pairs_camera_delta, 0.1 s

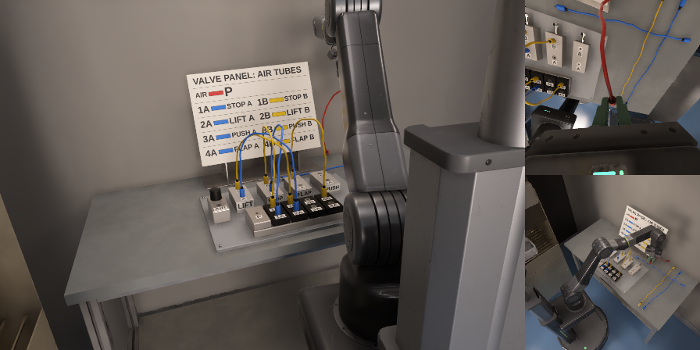R 291 -231 1144, 20 95 22, 78 -29 55, 14. Base. Camera 523, -7 -92 -38

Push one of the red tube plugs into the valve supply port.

position x=-68 y=-19 z=-2 rotation rx=+6.5 ry=+2.5 rz=+5.9 grip=-13 | base forward=+0 left=+0 turn_left=+0.0
